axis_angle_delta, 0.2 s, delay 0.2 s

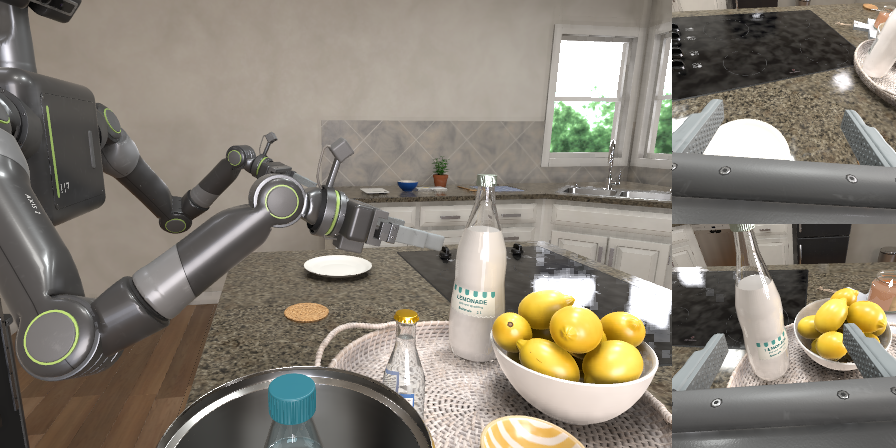R 722 -314 1167, 95 14 -28, 15 -99 1, 108. L 606 258 1169, 83 -41 -38, -43 -90 3, 110. Camera 519 -894 1308, 15 97 -21, 99 -15 0

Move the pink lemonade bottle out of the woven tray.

right position: 3.2 2.9 -0.5; rotation: 0.20 -0.78 0.60 3.2
left position: 0.7 -4.5 1.4; rotation: -0.26 -0.97 0.01 6.1
